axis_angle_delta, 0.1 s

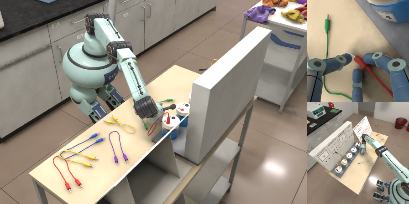R 496 -277 19, -10 69 -72, 10 -71 -69, 24, tips 0 -20 146, 18 9 146, -18 9 146. Base. Camera 1004 -1303 984, -37 70 -61, 88 48 2

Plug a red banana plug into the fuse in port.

position: 0.1 0.1 -0.4; gripper: 2.5; thumb: 0.0 0.0 0.0; index: 0.0 0.1 0.0; middle: 0.0 0.1 0.0
base: 0.0 0.0 0.0
